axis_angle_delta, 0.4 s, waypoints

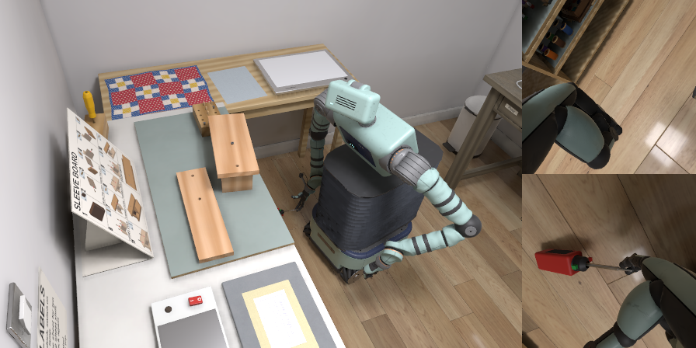R 219 -303 160, 94 0 -34, -34 0 -94, 81, tips 13 -31 88, 18 110 90, 3 111 91. L 264 319 339, -28 12 -95, -88 38 30, 0, tips 18 -37 68, 15 -39 104, 5 -37 62. Base. Camera 1230 825 1867, -40 -58 -70, -85 53 5

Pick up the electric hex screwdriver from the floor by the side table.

right position: 0.2 -0.4 1.1; rotation: -0.06 -1.00 -0.01 3.6; index: 0.0 0.0 -0.1; middle: 0.0 -0.1 0.0
left position: 0.0 0.0 0.0; thumb: 0.0 0.0 0.0; index: -0.1 -0.1 0.0; middle: 0.0 0.0 0.0
